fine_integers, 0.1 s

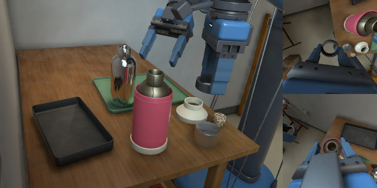R 605 16 265, 65 29 -70, 41 -91 1, 70. L 607 186 268, 0 0 -100, -56 -83 -1, 54. Base. Camera 1001 454 461, -56 -69 -46, -80 60 7
60462,1644,26515,-27010,-5821,-11285,7016,60721,18587,26788,-29987,9214,-49,5402,0,0,0

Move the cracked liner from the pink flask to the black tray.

60644,1601,24230,-27019,-5821,-11267,7016,60724,18592,26782,-29988,9214,-47,4404,-10,-3,0
